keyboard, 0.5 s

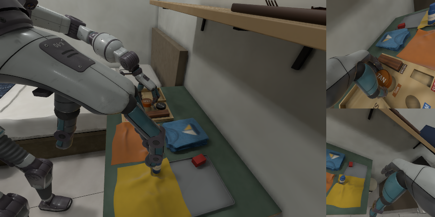R -73 196 160, 0 100 0, 100 0 -6, 119, tips 21 -14 152, 30 130 154, 6 130 155. L -55 512 775, 0 100 1, -97 0 24, 58, tips 21 -17 153, 34 -96 155, 9 -94 154. Base. Camera 590, 5 59 81, 100 -8 0

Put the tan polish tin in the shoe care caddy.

L> a5 f22 s1 x15
